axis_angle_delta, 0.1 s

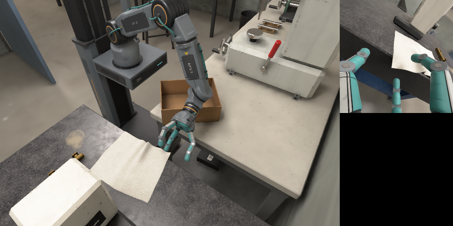R 584 -316 106, 9 -93 -34, -99 -10 0, 92, tips 0 -72 147, 39 22 147, -39 23 146. Camera 866 -655 771, -43 53 -73, 80 60 -3

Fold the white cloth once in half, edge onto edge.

position: 0.0 -1.6 -0.3; gripper: 9.2; thumb: 0.0 0.0 0.0; index: 0.0 0.0 0.0; middle: 0.0 0.0 0.0
